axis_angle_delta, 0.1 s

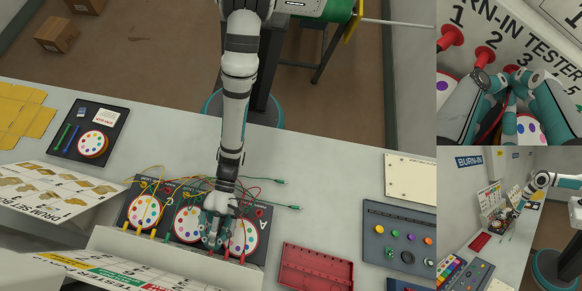R 826 65 126, 96 1 -28, -8 -94 -33, 5, tips 0 -10 146, 11 -3 146, 6 9 146, -6 9 147, -10 -3 147. Base. Camera 808 116 819, -37 -15 -92, -24 97 -6

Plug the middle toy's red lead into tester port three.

position: 0.2 0.0 -0.1; rotation: -0.14 0.99 -0.01 0.2; gripper: 3.6; thumb: 0.0 2.9 -2.2; index: -3.6 1.1 -3.3; middle: -2.3 -3.2 -3.6; ring: 2.4 -3.3 -3.7; little: 3.8 1.2 -3.7
base: 0.0 0.0 0.0
